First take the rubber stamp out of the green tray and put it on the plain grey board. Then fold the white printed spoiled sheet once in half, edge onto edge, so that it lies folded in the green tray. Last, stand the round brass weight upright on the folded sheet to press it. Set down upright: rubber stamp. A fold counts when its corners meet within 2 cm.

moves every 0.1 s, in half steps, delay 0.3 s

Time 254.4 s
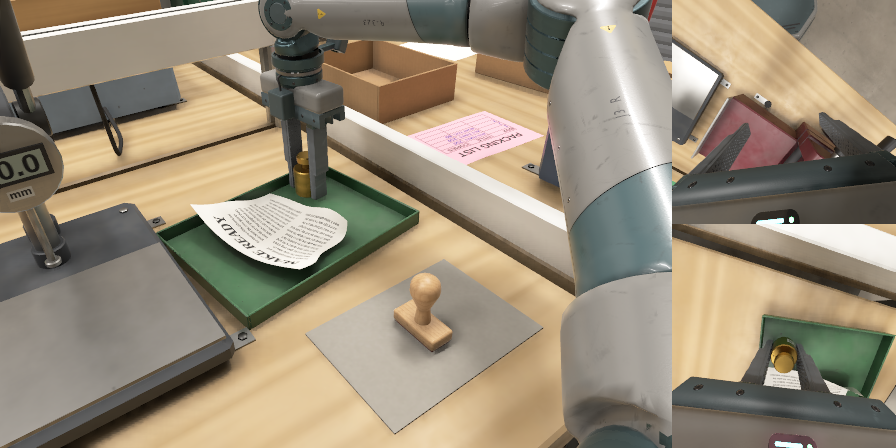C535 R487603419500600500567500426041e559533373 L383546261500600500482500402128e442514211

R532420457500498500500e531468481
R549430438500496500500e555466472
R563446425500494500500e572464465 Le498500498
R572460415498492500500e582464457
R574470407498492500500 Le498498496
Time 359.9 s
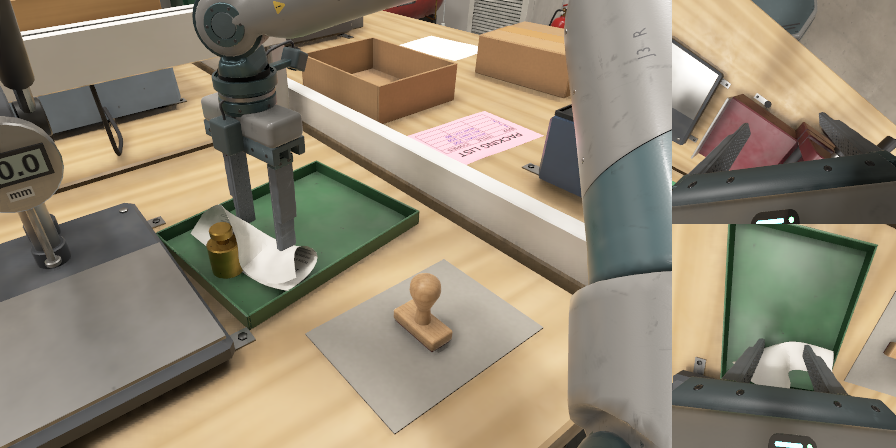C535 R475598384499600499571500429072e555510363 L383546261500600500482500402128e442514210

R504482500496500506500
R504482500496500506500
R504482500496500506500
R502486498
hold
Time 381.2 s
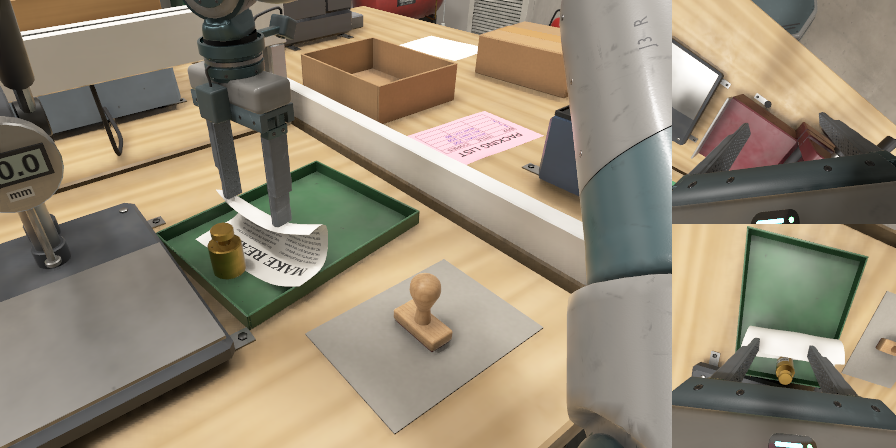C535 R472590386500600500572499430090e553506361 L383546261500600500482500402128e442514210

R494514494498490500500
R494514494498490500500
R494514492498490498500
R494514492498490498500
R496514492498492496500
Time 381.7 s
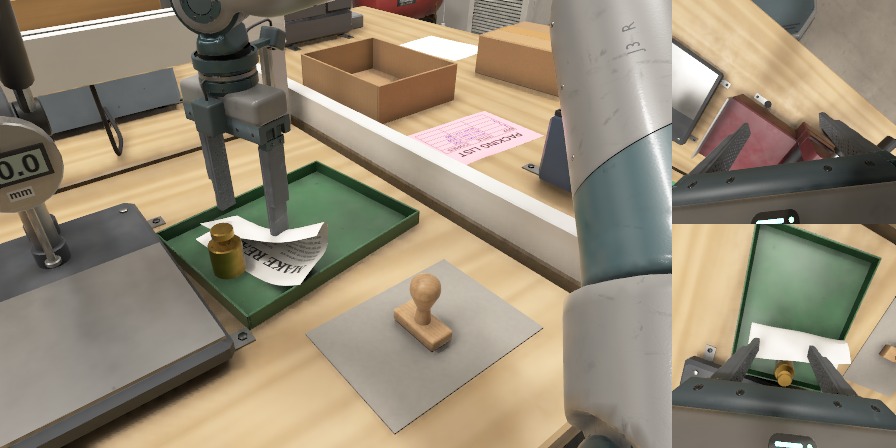C535 R471593385501600500577499436090e551508362 L383546261500600500482500402128e442514210

R496512494498492498500
R498508496
hold
hold
R502498496500500500500
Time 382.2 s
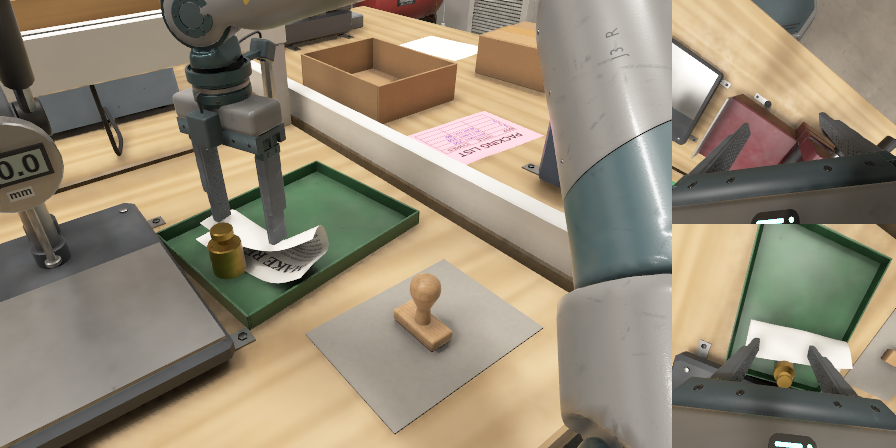C535 R469596384503600498580497441090e548509363 L383546260500600500482500402128e442514210

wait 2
R500502498500498500500
R498506496500496498500
R496512496500494498500
R496514496498494498500
R498516496494494492500
R498512494489494485504
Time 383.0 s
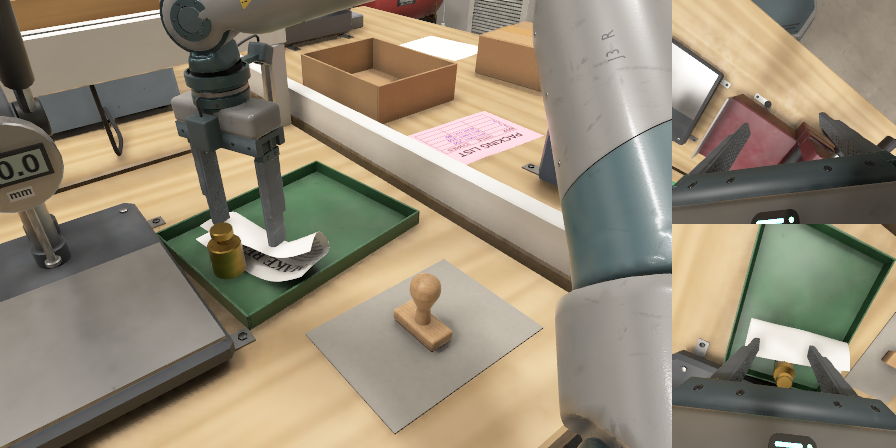C535 R469597384503600498581496442090e548510364 L383546260500600500482500402128e442514210

R498506496485494477500
R498498496481494471500
R498490498479496467500
R498486498477498465504
R498484496477498465500
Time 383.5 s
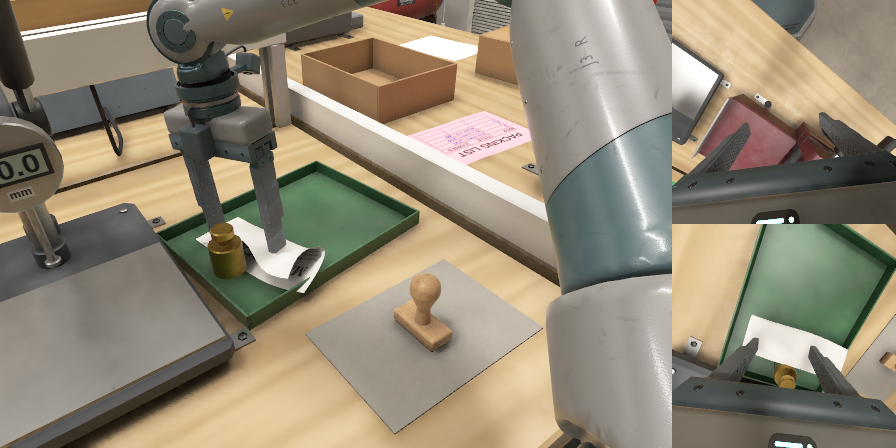C535 R468600383510599494583488446094e541511365 L383546261500600500482500402128e442514210

R500484496479498469500
R500488496485498477500
hold
R502496496496500494500
hold
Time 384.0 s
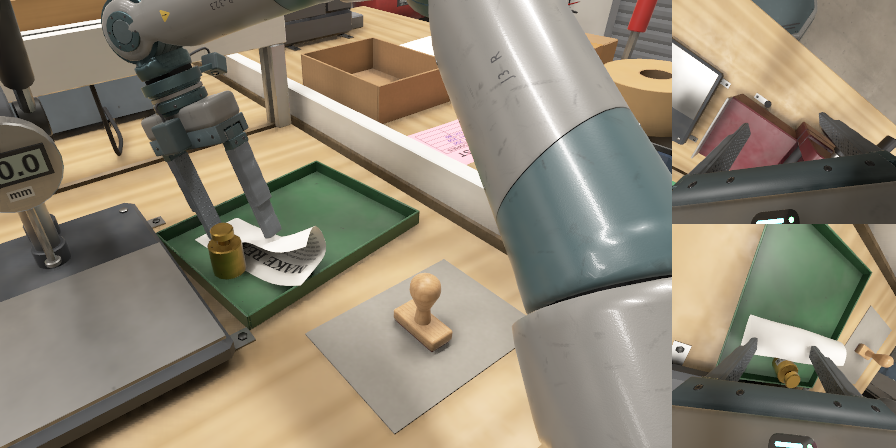C535 R468597383533592479578461451097e520513363 L383546261500600500482500402128e442514210

hold
hold
R504504498506500508497
R504510498513500521495e556500512
R506514498519500531500
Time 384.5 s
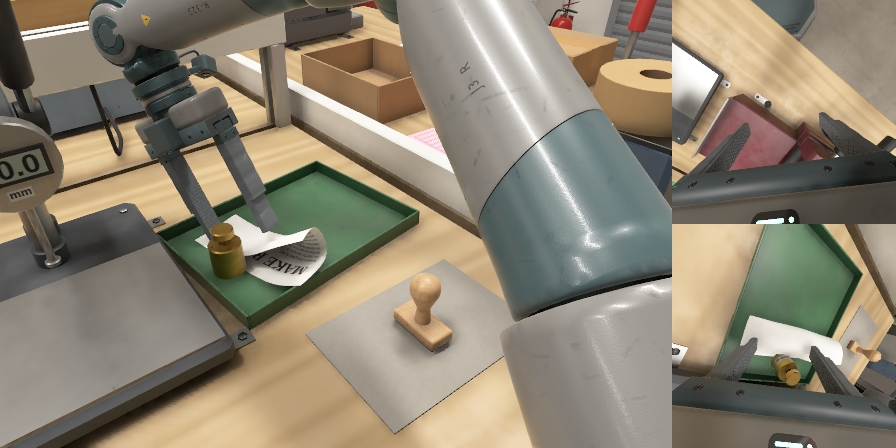C535 R467597383537590477576457452097e517513363 L383546261500600500482500402128e442514210

R506516496523500535500
R502516496524500537500
R500516496524502537496
R500510496524504539500
R502504496524508539497
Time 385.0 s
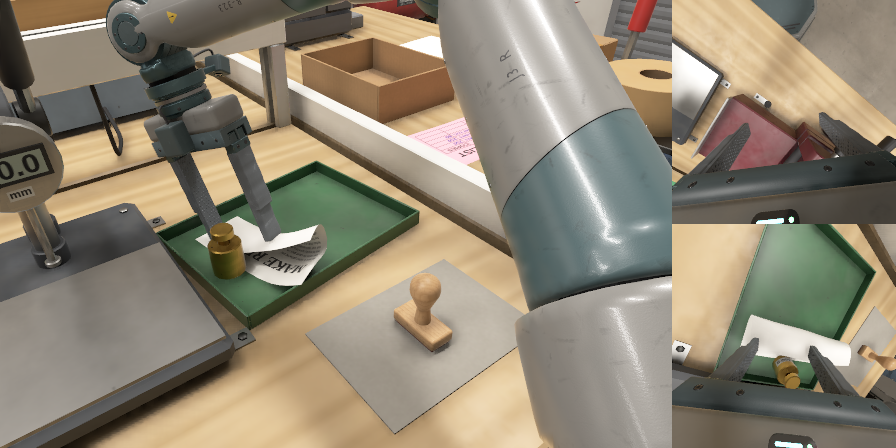C535 R468599383525595485581470449092e529512365 L383546260500600500482500402128e442514210

R504496496524510537500
R504490496523510535492
R506488492519502529500
R508490490515494525490
R509492486511482519487
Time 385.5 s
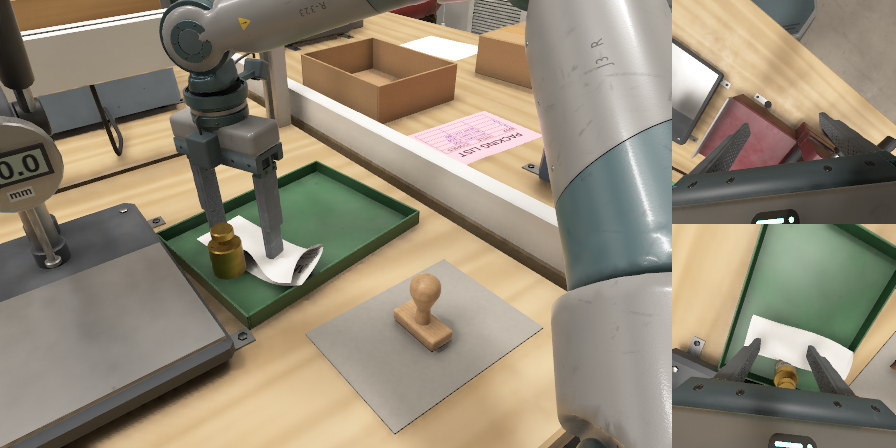C535 R468601383500600501583500444085e549512365 L383546261500600500482500402128e442514210

R509496484509476514490
R509498482506472506500
R507502484500472498500
R503504486495472486500
R498506490489474474500
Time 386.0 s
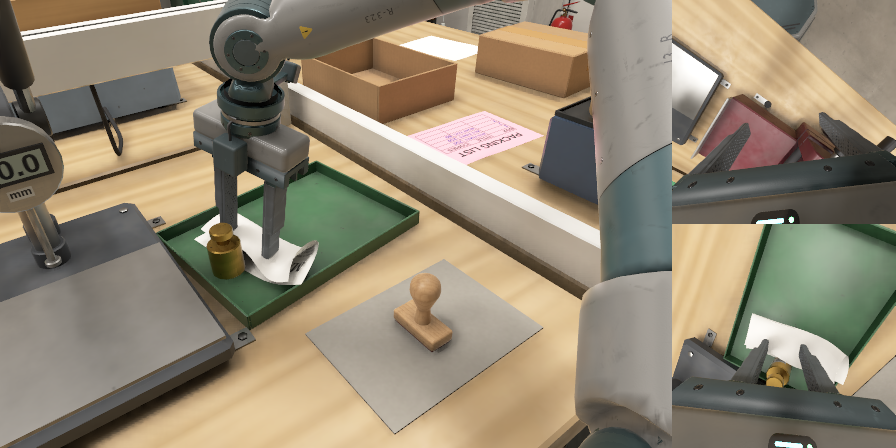C535 R469600382483598510584519449057e562512363 L383546260500600500482500402128e442514210

R498506492485476465500e419520527
R498506494484480461503 Le502506506
R500504494486486463500
R500500496487492465497
R500498494491496476500
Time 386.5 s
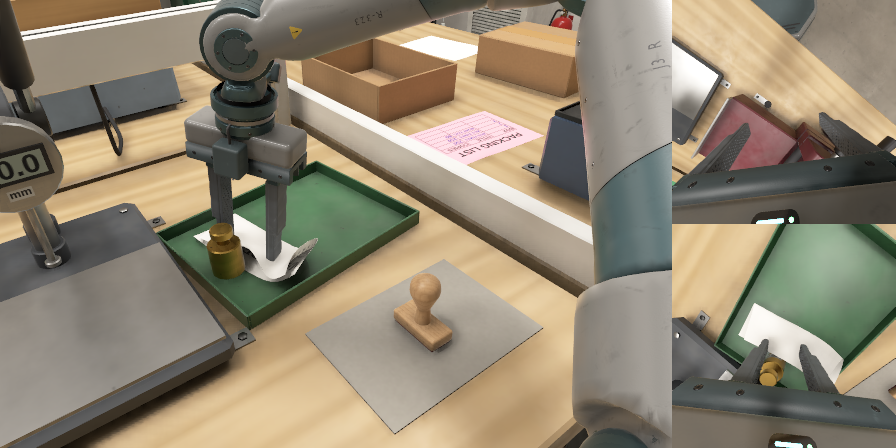C535 R469601380491600505593510465057e558515365 L383546260500600500482500402128e442514210

hold
R502500496
hold
hold
R502500498500500498503
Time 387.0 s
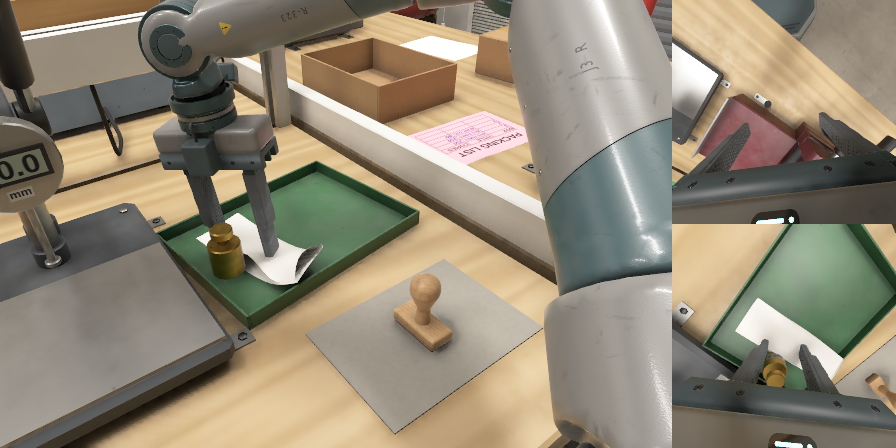C535 R469601379512599497595488471057e543514366 L383546260500600500482500402128e442514210

R502500498
hold
R502498498500500500500
hold
hold
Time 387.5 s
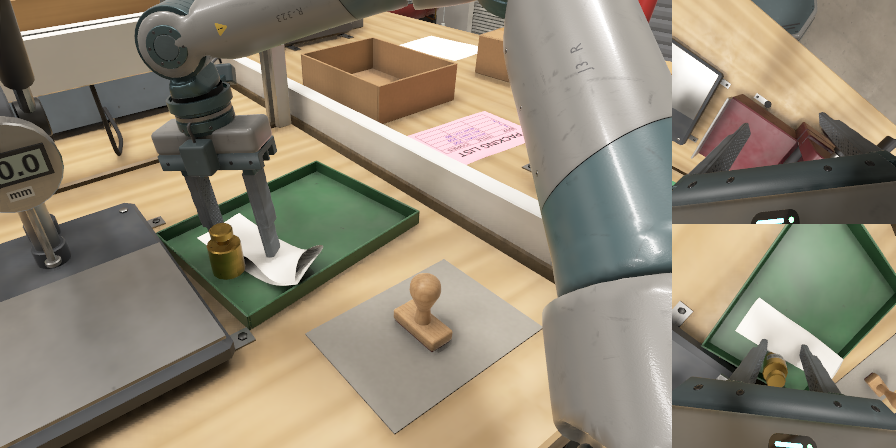C535 R469602379513599496595486471060e542514366 L383546260500600500482500402128e442514210

R506494498497500488505
R508488496491502474516
R508482496488504461500
R506482492486510459500
R503486488489520470500
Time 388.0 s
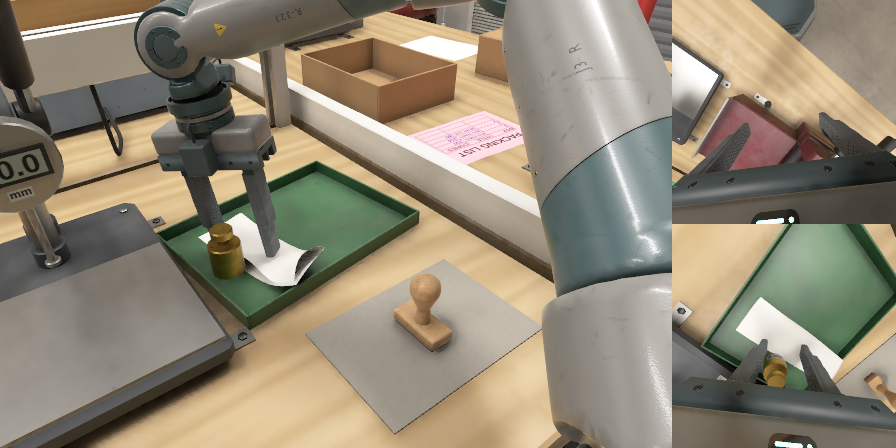C535 R469602379514599496595485471065e541514366 L383546261500600500482500402128e442514210

R501490482493534482500
R499496480496544492500
R497498480498548498500
R495498480500550500500
R493498482500550500500
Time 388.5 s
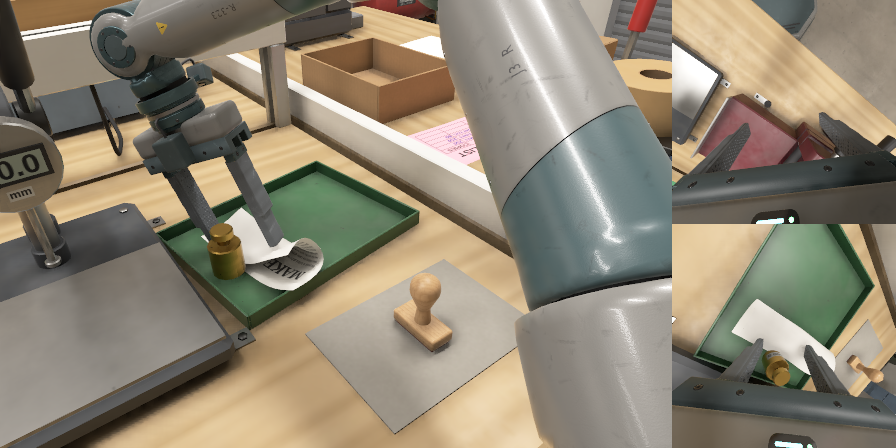C535 R470599378534593487586464465076e526511363 L383546261500600500482500402128e442514210

R491498482500550500500e504506504
R489498481498550500500e504508506
R487498483498550500500e506506504
R487498483500550500500e506504502
R487498485500550500500e506502502 Le500508506
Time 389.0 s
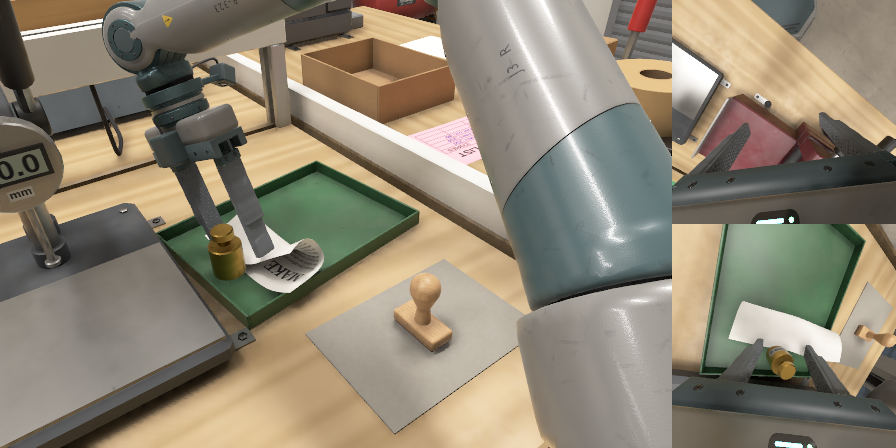C535 R468599375528593476570463439076e526510363 L383546260500600500482500402128e442514210

R487498485500550500500
R485498487498550500500
R487498487498548500500
R490498490498536500500
hold
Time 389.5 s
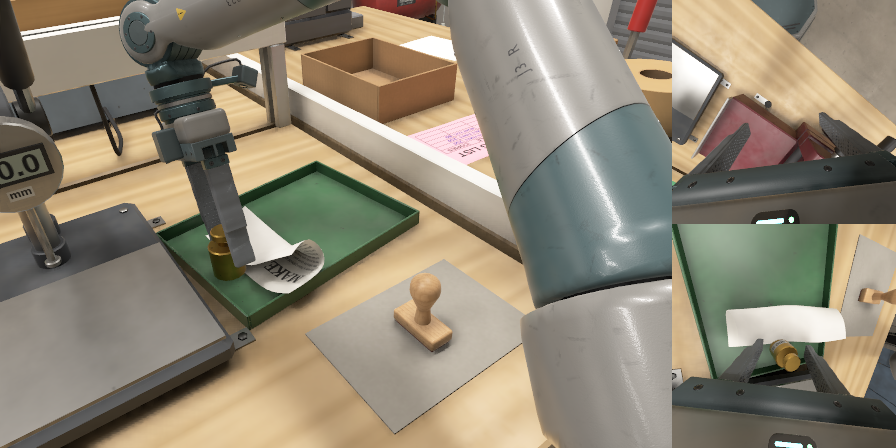C535 R465599373518593467543463418076e529510363 L383546261500600500482500402128e442514210

hold
R500500496500502500500
hold
hold
R502502498508500502496
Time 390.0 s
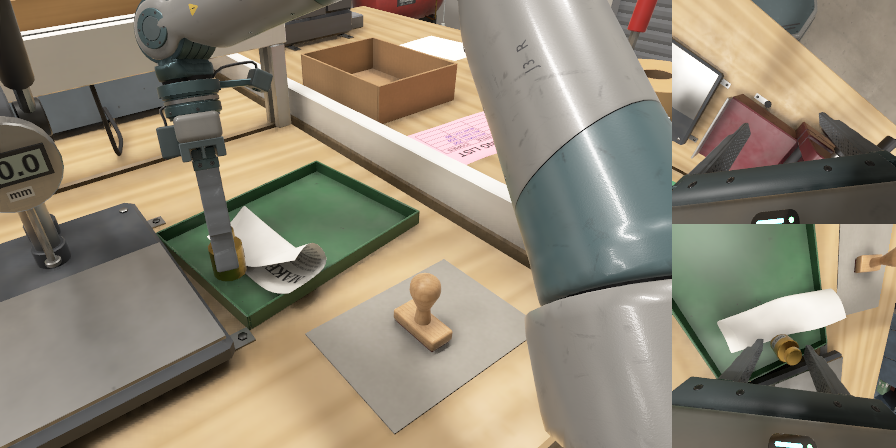C535 R463599372511593464527462411076e530509363 L383546261500600500482500402128e442514210

R502506498514500505492
R502510500520500507500
R502510500524500507496
R502510502526500507500
R500510502526500507497
R500510502526500507500
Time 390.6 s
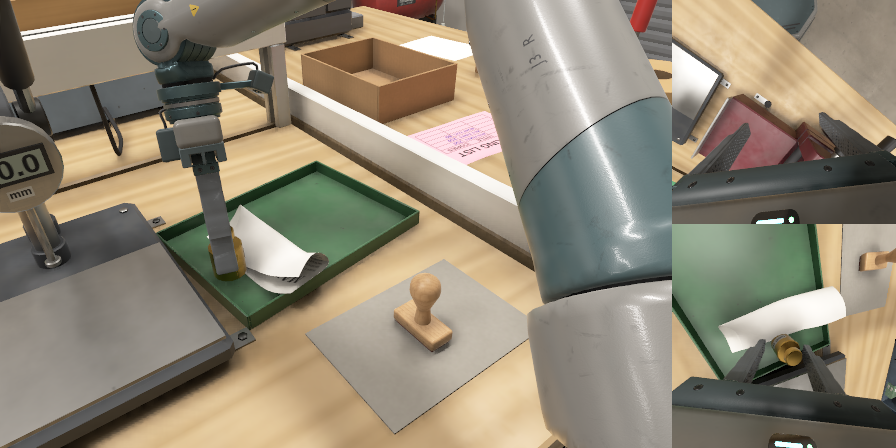C535 R463600372510595469527468409068e532507362 L383546261500600500482500402128e442514210

R500510502524500507497
R500510502524500509500
R500510502524500509496
R500508502520498507500
R502506502516500505497
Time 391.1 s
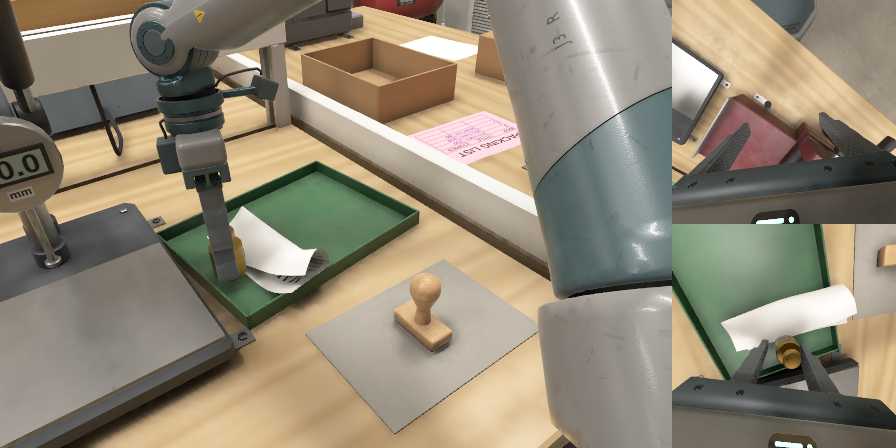C535 R463602372505599486529485405058e534500357 L383546260500600500482500402128e442514210

R500502504510500504500
R500500504506500502496
R500500504
R500498504502500500497
R500498504
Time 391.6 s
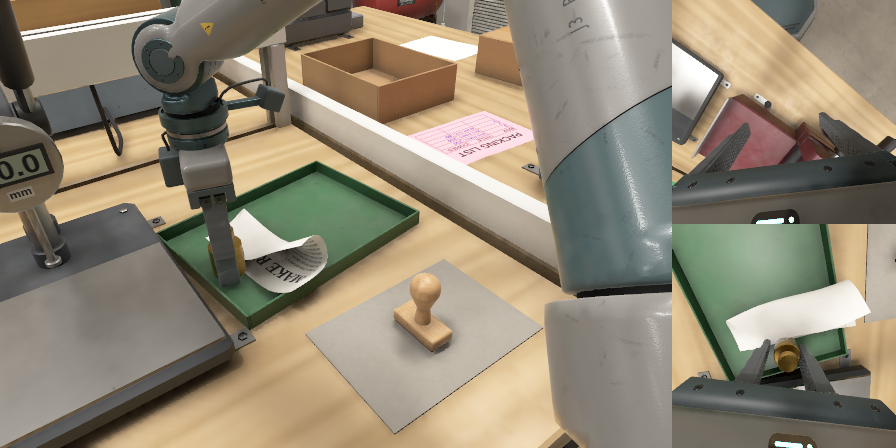C535 R463603373501600499529499404051e535495353 L383546260500600500482500402128e442514211

R500498504500500500496
R500498504
R500498504
hold
hold
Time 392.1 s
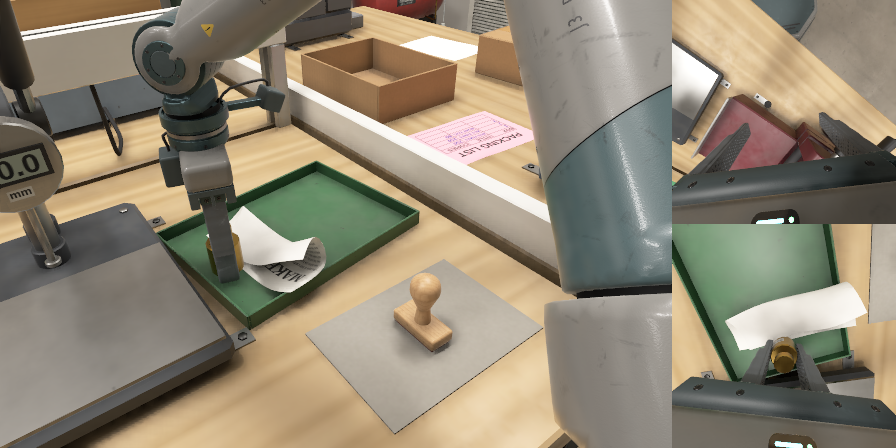C535 R463603374500600500529500404041e535495353 L383546260500600500482500402128e442514210

hold
R500498498500500500490
R500498498500500500490
R500498498500500500490
hold
